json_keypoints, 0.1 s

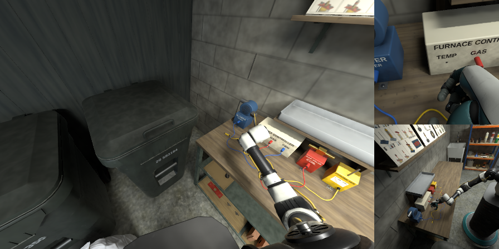R 510 -543 91, 59 10 -80, -4 -99 -15, 14, tips 17 26 106, 17 68 108, 6 44 74, -10 40 66, -21 39 59. Base. Camera 96 -28 676, 70 -20 -68, -27 -96 1
{"arm": {"points": [439.3, -555.1, 187.3, 511.0, -525.8, 94.0, 509.6, -559.9, 88.7], "thumb": [17.3, 26.3, 106.4], "index": [17.2, 67.9, 107.5], "middle": [6.4, 43.6, 73.9], "ring": [-9.8, 40.1, 66.1], "little": [-21.2, 39.2, 59.4]}, "base": [0.0, 0.0, 0.000]}

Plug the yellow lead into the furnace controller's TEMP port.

{"arm": {"points": [456.7, -551.0, 184.9, 521.6, -515.1, 89.0, 525.8, -549.1, 85.3], "thumb": [17.2, 26.2, 106.4], "index": [17.1, 68.4, 107.4], "middle": [6.4, 43.1, 74.4], "ring": [-9.8, 40.1, 66.2], "little": [-20.9, 39.1, 59.3]}, "base": [0.0, 0.1, 0.000]}
